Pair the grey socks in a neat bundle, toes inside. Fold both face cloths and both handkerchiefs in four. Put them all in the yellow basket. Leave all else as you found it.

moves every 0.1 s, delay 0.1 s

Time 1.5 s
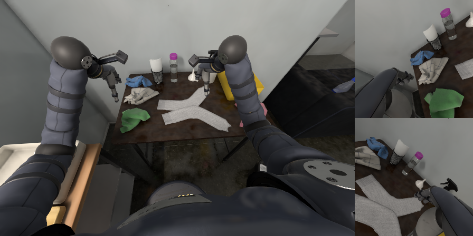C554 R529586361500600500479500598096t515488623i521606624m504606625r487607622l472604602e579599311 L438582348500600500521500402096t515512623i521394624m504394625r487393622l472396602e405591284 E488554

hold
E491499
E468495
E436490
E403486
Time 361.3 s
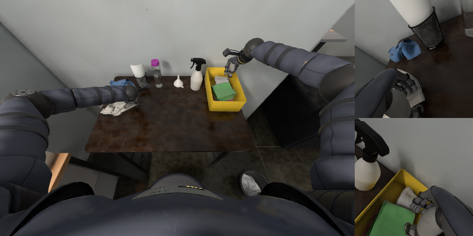C557 R577613401500600492501508600030t515524624i521569625m504569625r488570622l472571609e605548306 L432649376500600500561500421032t515476624i521430625m504430625r487432622l472430610e396565304 E500557

Lt500495500i500503500m501502500
Lt500500501m500502500r500498500l500498500
Lt500498500i500501500m500501500r500501500l500501500
Lt500493498i500504499m500503499r500503500l500503500
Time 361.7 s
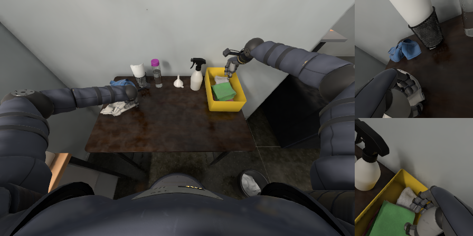C557 R577613401500600493501507600030t515524624i521569625m504569625r488570622l472571609e605548306 L432649376500600500561500421026t515473624i521432625m504432625r487434622l473431610e396565304 E500557

Lt501488497i500507499m500504499
Lt501488497i500507499
Lm500503500r500501500l500501500
Lt500496499i500503499m500503500r500502500l500502500
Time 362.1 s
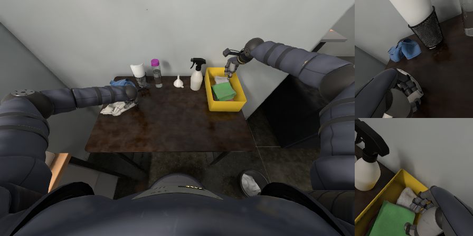C557 R577613401500600492501508600030t515524624i521569625m504569625r488570622l472571609e605548306 L432649376500600500561500421010t516461621i521438624m504436624r488437622l472435610e396565304 E500557

L500502499t500497500i500503500m500503500r500503500l500503500
Li500503500
Lt500497500m500502500r500502500l500502500
Lt500497499i500503499m500503500r500503500l500503500
Lt500497499i500503499
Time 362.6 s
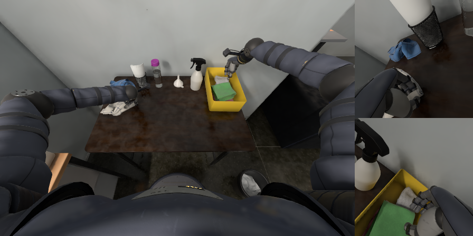C557 R577613401500600493501507600030t515524624i521569625m504569625r488570622l472571609e605548306 L432649376500600500561500421003t516458621i521441624m504440624r488441622l472439610e396565304 E500557

L500501500t500496499i500504500l500502500
Lm500502500r500501500
Li500504499r500501500l500501500
Lt500495499i500505499m500503500r500502500l500502500
Lm500503499
Lt500494498r500502500l500502500
Lt500493498i500506498m500503499r500502500l500502500
hold
Lm500503499
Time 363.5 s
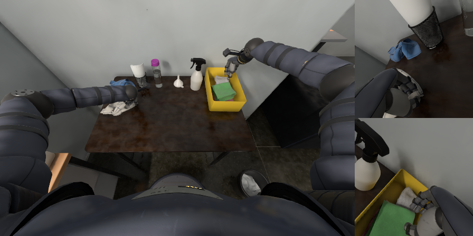C557 R577613401500600493501507600030t515524624i521569625m504569625r488570622l472571609e605548306 L432649376500600500561500421001t516458622i521442625m504442625r488445622l472444610e396565304 E500557

Lm500503499r500501500l500501500
Re502512498 Lt500493497m500503499e500500500
Re503521497
Re502520497
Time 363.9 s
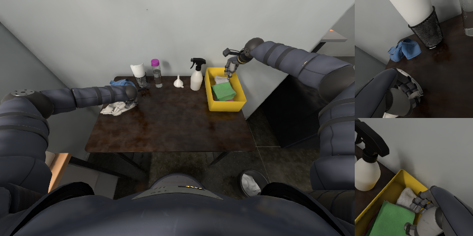C557 R577613401500600493501507600030t515524624i521569625m504569625r488570622l472571609e605552306 L432649376500600500561500421000t516458622i521443625m504443625r488447622l472445610e396565304 E500557

Re500520498
Re499521497 L500502500
Re498521497
Re497518498
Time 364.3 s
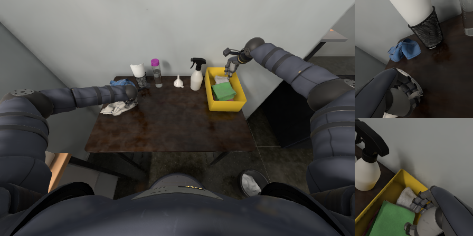C557 R577613401500600493501507600030t515524624i521569625m504569625r488570622l472571609e605561305 L432649376500600500561500421000t516458622i521443624m504443625r488447622l472445610e396565304 E500557

Re495519499
Re494519499
Re493519499
Re491520499
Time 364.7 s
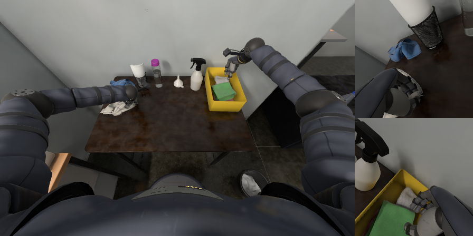C557 R577613401500600493501507600030t515524624i521569625m504569625r488570622l472571609e602569304 L432649376500600500561500421000t516458622i521443624m504443625r488447622l472445610e396565304 E500557

Re490519500
Re489519499
Re487519500
Re489514500
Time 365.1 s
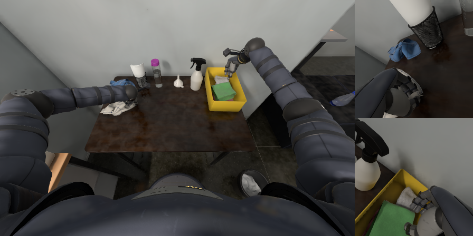C557 R577613401500600493501507600030t515524624i521569625m504569625r488570622l472571609e597578304 L432649376500600500561500421000t516458622i521443624m504443625r488447622l472445610e396565304 E500557

hold
hold
Rt500499500i500501500m500502500r500501500l500502500
R499499499501499500500i500502500r500502500 L500499500
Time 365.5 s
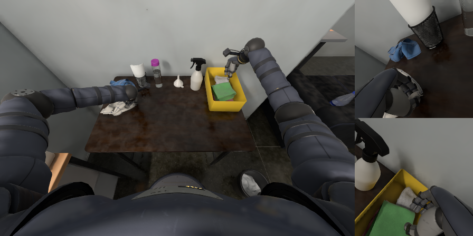C557 R577613401500600493501507600031t515524624i521569625m504569625r487570622l472572609e596579304 L432649376500600500561500421000t516458622i521443624m504443625r488447622l472445610e396565304 E500557

R498498498m500502500l500502500 L500495500
R498497497501499500500t500499500 L500488500
R498495495502499499500 L501483499
R497494493502499499500 L501480499500501500500
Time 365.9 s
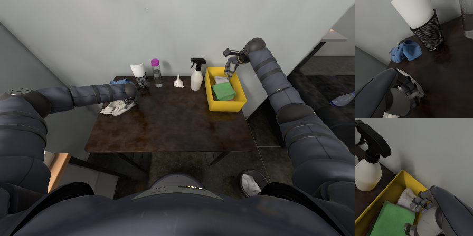C557 R576612399501600495499505600034t515523624i521571625m504571625r487572622l472574609e598580303 L432644375500600500561500421000t516458622i521443624m504443624r488447622l472445610e395563303 E500557

R496495493502499500500 L501479499
R496495493502499500500 L501477499500501500500
R496495492502498500500 L502476498500502500500
R496495492502498500500 L501475498500502500500e495487498
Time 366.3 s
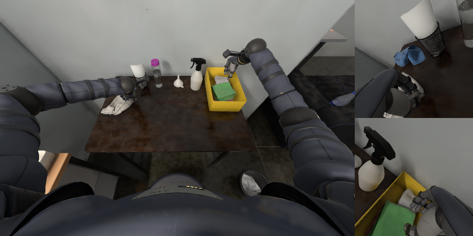C557 R574610397501600498497502600034t515522624i521571625m504571625r487572622l472574609e600581301 L433636375500600500560500420000t516458622i521443624m504443624r488447622l472445610e393560302 E500557

R495496492502498501500 L502475498500502500500e495484498
R495496492502498501500 L503473497499503500500
R495495491502498500500 L503471497499503500500
R495495490502498500500 L505468497500503500500
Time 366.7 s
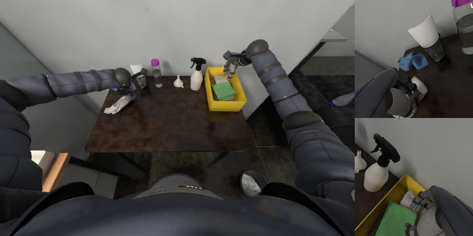C557 R572607393501600502494498600034t515522624i521571625m504571625r487572622l472574609e603583297 L434622373500600500556500417000t516458622i521443624m504443624r488447622l472445610e389552300 E500557

R494496489501498500500 L507466495500504500500
R494496489501497500500 L508464494500505500500
R494496489502497500500 L509464494500506500500e496483496
R493496489502497501500 L510464494500506500500e499482498
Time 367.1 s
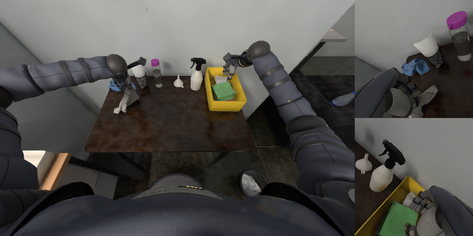C557 R569606388501600504490496599034t515522624i521571625m504571625r487572622l472574609e606585294 L437607371500600500550500413000t516458622i521443624m504443625r488447622l472445610e387546298 E500557

R493496489501497501500 L510465494500506500500e498484497
R493498489500497500500 L510469495499506500500e498487497
R492497489500497501500 L510471496499506500500
R491498488499497503500 L511473496500506500500
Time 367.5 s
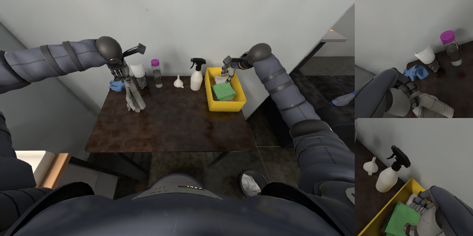C557 R566604383499600505485494599034t515522624i521571625m504571625r487572622l472574609e608585292 L442592369500600500541500409000t516458622i521443624m504443625r488447622l472445610e387539298 E500557

R492498488498496505500 L511474496500506500500
R492499487497495508500 L511475496500505500500
R491499487496495511500 L512475496500505500500
R491499488495496513500 L513477496500506500500
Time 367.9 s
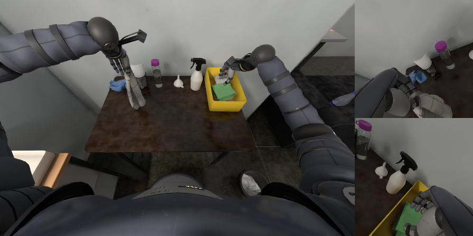C557 R562603377487599501479496598034t515522624i521571625m504571625r487572622l472574609e610587289 L447581367500600500534500406000t516458622i521443624m504443625r488447622l472445610e388535298 E500557

R491500488494495515500 L513478496500506500500e504488501
R491500488494495516500 L512478497499506500500e505486501
R490501488494496517500 L512479497500506500500
R489500488494496517500 L513481497500506500500
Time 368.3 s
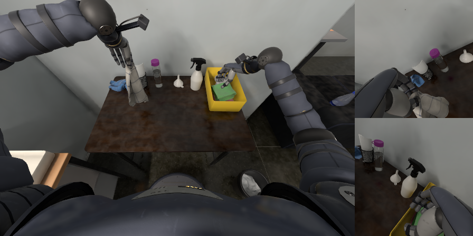C557 R556603372464593491473499596034t515522624i521571625m504571625r487572622l472574609e611590285 L452571366500600500525500403000t516458622i521443624m504443625r488447622l472445610e390530298 E500557

R489500489494497517500 L513483497500506500500
R489501491494498517500 L512484497500506500500
R488502492495498516500 L511486497500506500500
R488502493496499514500 L512488497500506500500
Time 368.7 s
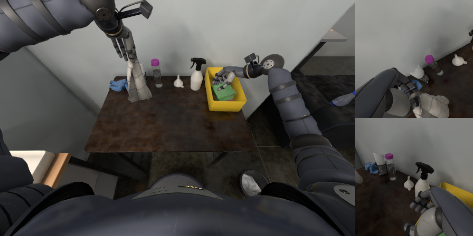C557 R550603367443580482469500595034t515522624i521571625m504571625r487572622l472574609e609595282 L458564364499600500515500401000t516458622i521443624m504443625r488447622l472445610e392527299 E500557

R488503493496500514500 L512488498500506500500
R487504493496500514500 L511489498500506500500
R486504494496500513500 L511490498500506499500
R486505495496501513500 L511490498500507499500
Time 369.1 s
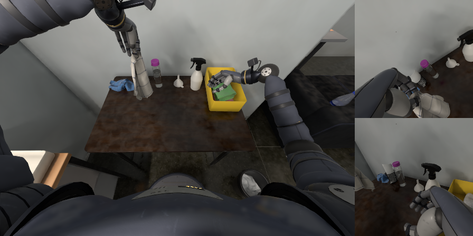C557 R545604364429567478469499595034t515522624i521571625m504571625r487572622l472574609e607599280 L462560363499600500507500400000t516458622i521443624m504443625r488447622l472445610e394526300 E500557

R485507495496501514500 L511491498500507500500
R485508494496501514500 L511492498500506500500
R485508495496502514500 L511492498500507500500
R484509496496502513500 L511493498500507500500
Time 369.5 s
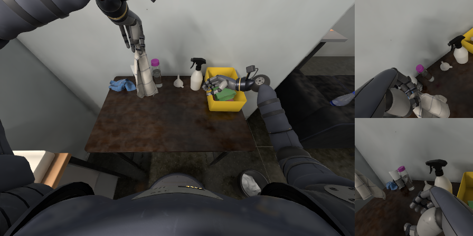C557 R537607362415546476472499596034t515522624i521571625m504571625r487572622l472574609e601607275 L468556362500600500495500400000t516457622i521443624m504443625r488447622l472445610e396524302 E500557

R483510496496502513500 L511494498500507500500
R484510496496503513500 L510495498500506500500
R485509497496503512500 L509497498500505500500
R488507498497502509500 L507498499500505500500
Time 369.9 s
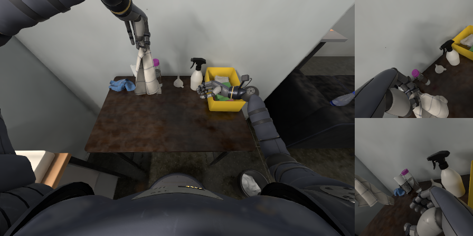C557 R530610360407530477475499597034t515522624i521571625m504571625r487572622l472574609e596613272 L472554362500600500487500401000t516457622i521443624m504443625r488447622l472445610e398524303 E500557

R491505499498502506500 L505499500500504499500e501497500
R495503500499501503500
hold
L500500499
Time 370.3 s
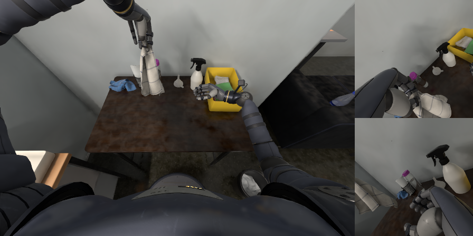C557 R527612360405522478477500597034t515522624i521571625m504571625r487572622l472574609e591616270 L474554362500600500482500402000t516457622i521443624m504443625r488447622l472445610e398523303 E500557

hold
hold
hold
hold
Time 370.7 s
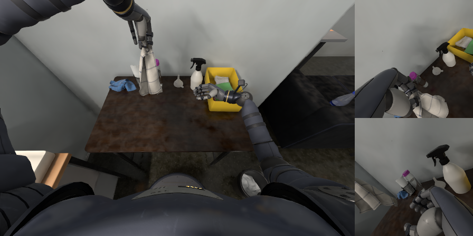C557 R527611360405522478477500597034t515522624i521571625m504571625r487572622l472574609e591616270 L474554362500600500483500402000t516457622i521443624m504443625r488447622l472445610e398523303 E500557

hold
hold
hold
hold
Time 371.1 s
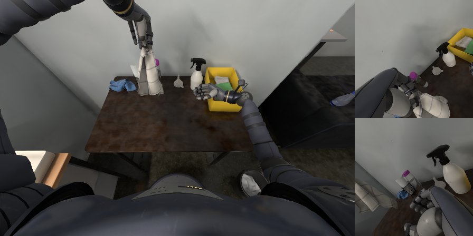C557 R527611360405522478477500597034t515522624i521571625m504571625r487572622l472574609e591616270 L474554362500600500483500402000t516457622i521443624m504443625r488447622l472445610e398523303 E500557

hold
hold
hold
hold
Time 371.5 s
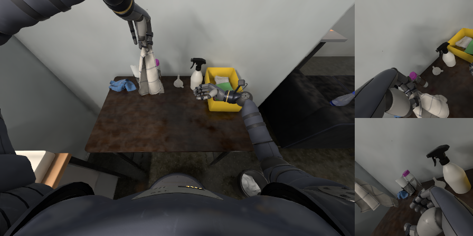C557 R527611360405522478477500597034t515522624i521571625m504571625r487572622l472574609e591616270 L474554362500600500483500402000t516457622i521443624m504443625r488447622l472445610e398523303 E500557

hold
hold
hold
hold
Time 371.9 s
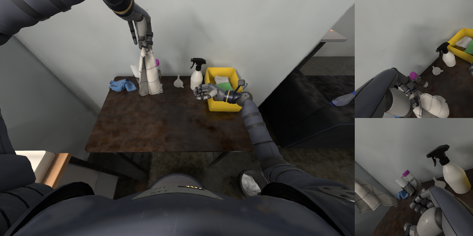C557 R527611360405522478477500597034t515522624i521571625m504571625r487572622l472574609e591616270 L474554362500600500483500402000t516457622i521443624m504443625r488447622l472445610e398523303 E500557

hold
hold
hold
hold
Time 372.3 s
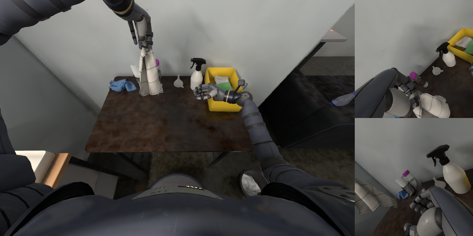C557 R527611360405522478477500597034t515522624i521571625m504571625r487572622l472574609e591616270 L474554362500600500483500402000t516457622i521443624m504443625r488447622l472445610e398523303 E500557

hold
hold
hold
hold
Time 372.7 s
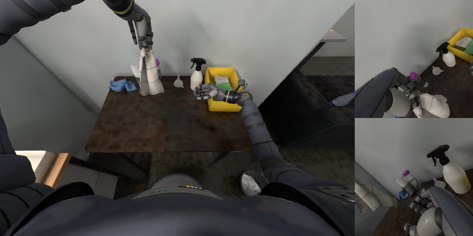C557 R527611360405522478477500597034t515522624i521571625m504571625r487572622l472574609e591616270 L474554362500600500483500402000t516457622i521443624m504443625r488447622l472445610e398523303 E500557

hold
hold
hold
hold
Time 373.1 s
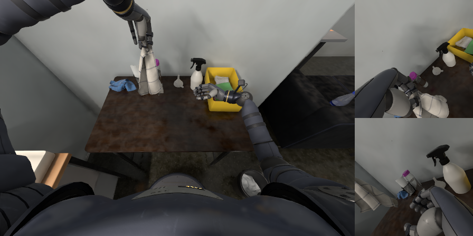C557 R527611360405522478477500597034t515522624i521571625m504571625r487572622l472574609e591616270 L474554362500600500483500402000t516457622i521443624m504443625r488447622l472445610e398523303 E500557

hold
hold
hold
hold
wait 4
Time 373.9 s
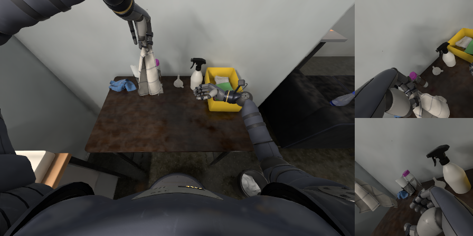C557 R527611360405522478477500597034t515522624i521571625m504571625r487572622l472574609e591616270 L474554362500600500483500402000t516457622i521443624m504443625r488447622l472445610e398523303 E500557

hold
hold
hold
hold
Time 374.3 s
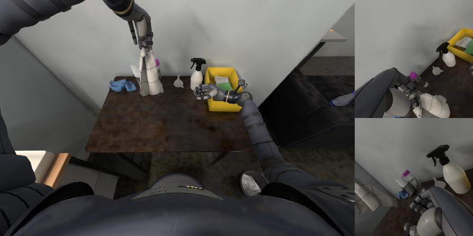C557 R527611360405522478477500597034t515522624i521571625m504571625r487572622l472574609e591616270 L474554362500600500483500402000t516457622i521443624m504443625r488447622l472445610e398523303 E500557

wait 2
R499499500
R495497501500499501500
R489494503500497501500t500503500i500497500m500497500r500497500l500497500
R483491505499494501500t500505500i500498500m500499500
R479490507499493502500t500502500i500498500m500498500
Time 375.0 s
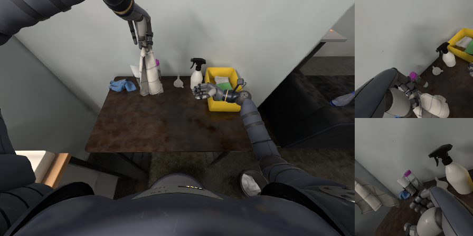C557 R524610361405521476475500597033t515523624i521571625m504571625r487571622l472573609e590616272 L474554362500600500483500402000t516457622i521443624m504443625r488447622l472445610e398523303 E500557

R475489507500493502500t500506499i500497500m500498500
R473488506500492502500t500499500i500501500m500499500
R472489505499492502500i500499500
R472490505499493501500i500501500
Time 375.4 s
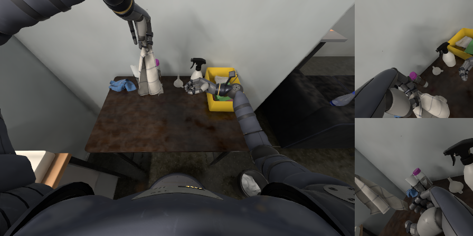C557 R512604363409517463462499593026t515527624i521568625m504568625r488569622l472571609e581613284 L474554362500600500483500402000t516457622i521443624m504443625r488447622l472445610e398523303 E500557

R472491505499493501500
R472491504499493501500
R472492503499494501500
R474493503500495501500
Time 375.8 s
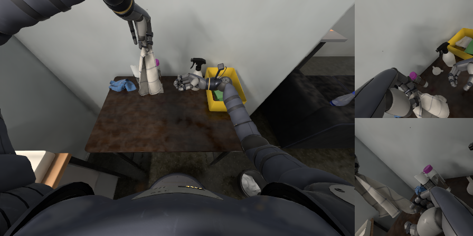C557 R500600365413515453452500588028t515525624i521569625m504568625r488569622l472571609e573609292 L474554362500600500483500402000t516457622i521443624m504443625r488447622l472445610e398523303 E500557

R480495502500496501500
R486497501500497501500
R493498501
R498499500
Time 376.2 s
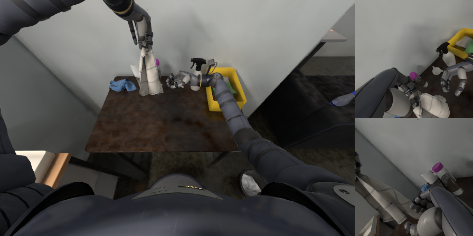C557 R492599366416514448447500585028t515525624i521569625m504568625r488569622l472571609e569607295 L474554362500600500483500402000t516457622i521443624m504443625r488447622l472445610e398523303 E500557

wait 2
R500500500
hold
R497500498
R494501496
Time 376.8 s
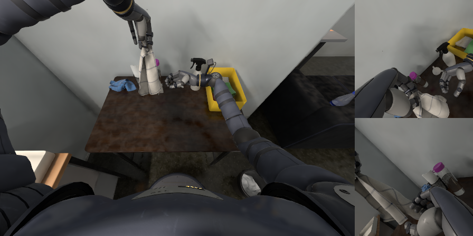C557 R492598366416514448447500585028t515525624i521569625m504568625r488569622l472571609e568607295 L474554362500600500483500402000t516457622i521443624m504443625r488447622l472445610e398523303 E500557

R491501495
R489501493
R487502492
R487502492
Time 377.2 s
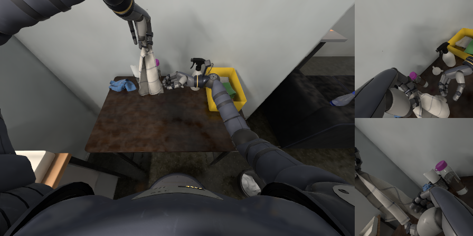C557 R488599363416513448447500585028t515525624i521569625m504568625r488569622l472571609e567608294 L474554362500600500483500402000t516457622i521443624m504443625r488447622l472445610e398523303 E500557

R488501492
R488502492
R490501494
R493500496
